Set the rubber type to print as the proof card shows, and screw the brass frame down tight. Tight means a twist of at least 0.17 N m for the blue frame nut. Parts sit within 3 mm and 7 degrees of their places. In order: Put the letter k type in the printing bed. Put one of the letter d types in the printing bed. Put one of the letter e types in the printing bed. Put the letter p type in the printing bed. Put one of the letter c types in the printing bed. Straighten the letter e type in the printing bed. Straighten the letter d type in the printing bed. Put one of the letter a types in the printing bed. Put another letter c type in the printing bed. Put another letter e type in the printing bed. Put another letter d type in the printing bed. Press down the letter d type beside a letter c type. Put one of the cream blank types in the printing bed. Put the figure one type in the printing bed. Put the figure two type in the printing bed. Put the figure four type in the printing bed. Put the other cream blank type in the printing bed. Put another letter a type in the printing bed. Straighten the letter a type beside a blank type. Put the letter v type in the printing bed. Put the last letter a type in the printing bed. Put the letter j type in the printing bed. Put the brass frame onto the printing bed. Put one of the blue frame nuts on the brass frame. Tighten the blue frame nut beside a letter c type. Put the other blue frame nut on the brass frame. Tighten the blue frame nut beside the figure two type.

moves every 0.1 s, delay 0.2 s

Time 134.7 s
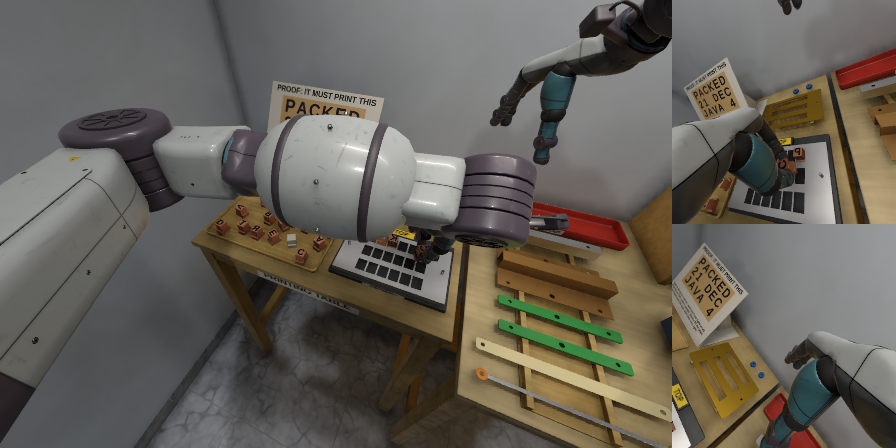C546 R585558365500600500495500600119t521486652i530630654m506630655e657563269 L544602330501600500510499401005t522458653i524423654m509444578e432549327 E497546

L509503480500482501500e538479501
L508506484500485501500e532482500
L505510488499489501500e524485499
L503511493499493501500
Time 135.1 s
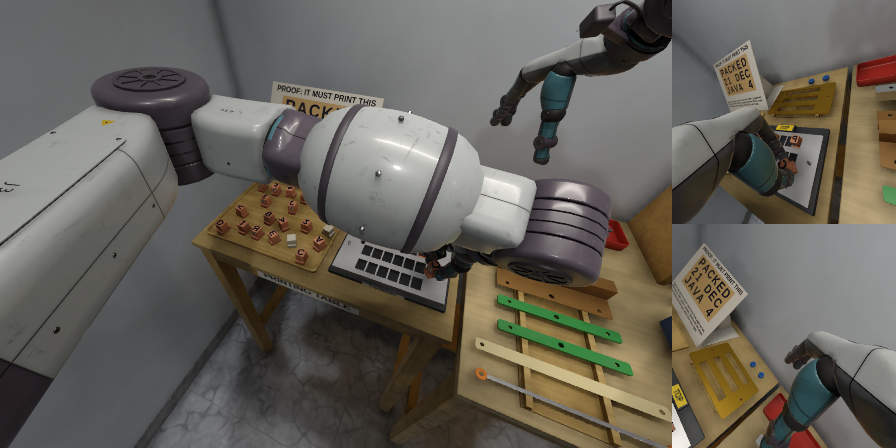C546 R585559365500600500495500600119t521486652i530630654m506630655e657563269 L548604321501600500536500407005t522458653i524424654m509444578e447538329 E497546

L501512496
L500509498e503503500
L500504500500500500500
L500501500
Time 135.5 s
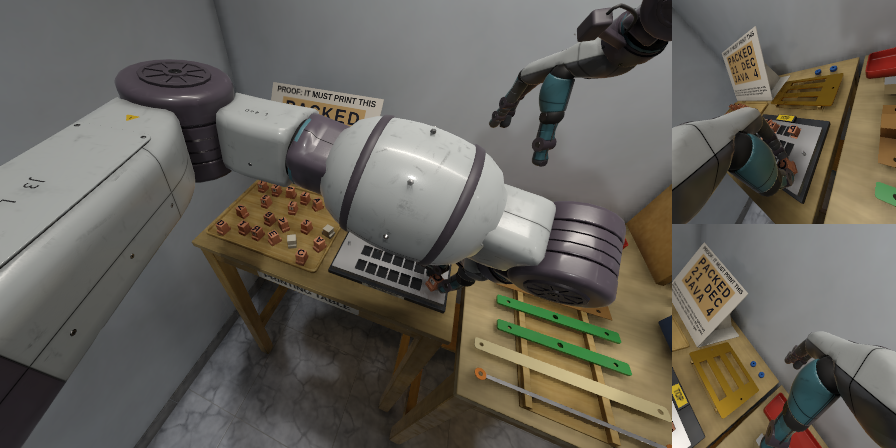C546 R585559365500600500495500600119t521486652i530630654m506630655e657563269 L549609319500600500544500410005t522458653i524424654m509444578e454536329 E497546

hold
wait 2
L500501500
L499502500
L499503500
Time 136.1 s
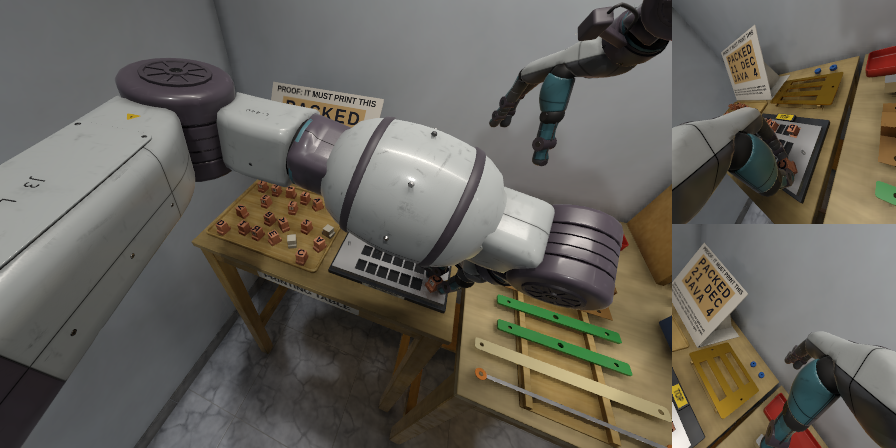C546 R585559365500600500495500600119t521486652i530630654m506630655e657563269 L549609319500600500544500410005t522458653i524424654m509444578e454536329 E497546

hold
L500501500
L501501500
L501502500
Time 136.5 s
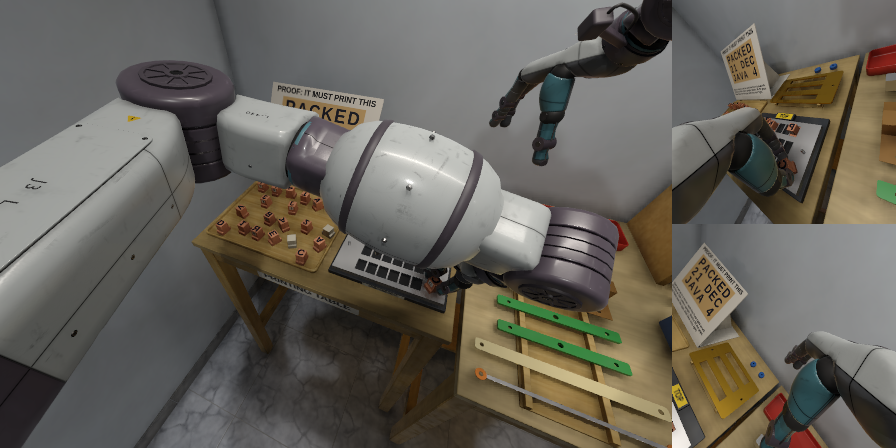C546 R585559365500600500495500600119t521486652i530630654m506630655e657563269 L548610319500600500544500410005t522458653i524424654m509444578e454537329 E497546

L500502500
L500500500
hold
hold
hold
